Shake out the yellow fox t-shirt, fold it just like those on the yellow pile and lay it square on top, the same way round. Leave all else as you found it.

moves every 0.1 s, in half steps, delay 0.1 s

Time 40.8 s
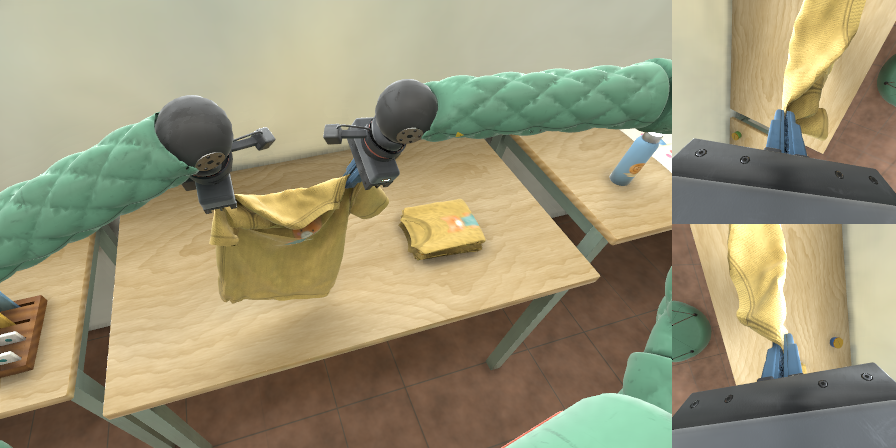C550 R503630386468590529473462589003e648579368 L447625369488591539525541412002e353612287

R512450496513516478500e453438484 L493508495
R512460496511512480500 L497506494
R508472497508510487500 L497504496
R506486497
R506494499502502498500
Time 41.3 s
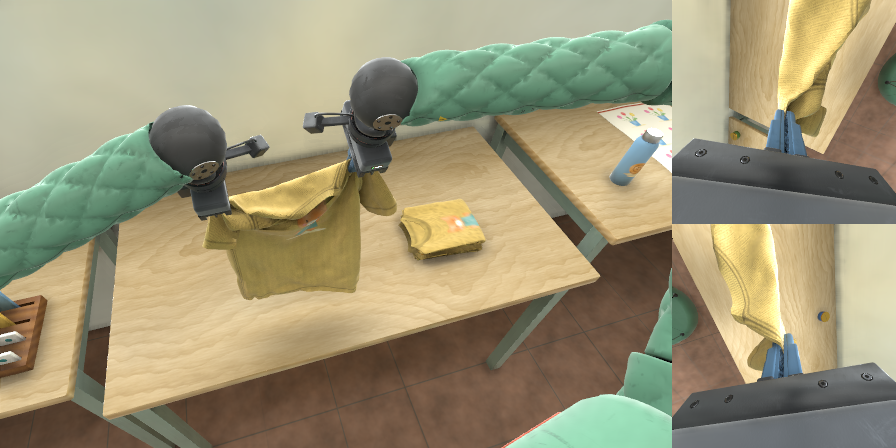C550 R505620385488591540477458588003e639564364 L445628368488591540525541412002e352613285

hold
hold
hold
hold
hold
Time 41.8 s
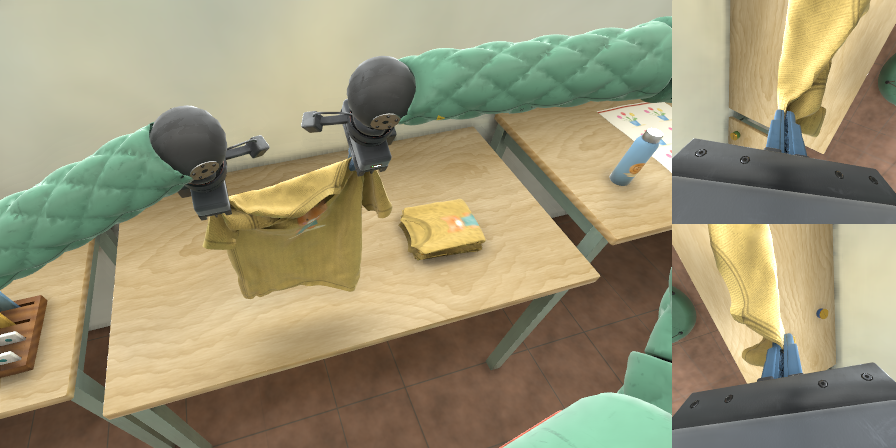C550 R505620386490591541477458588003e639564363 L445628369488591539525541412002e352614285

L504506497501502492500
R502496500 L508514499502504486500
R502494498 L510524501501506476500
R502492498 L514530500502506471500
R502490498 L514534502502506467500
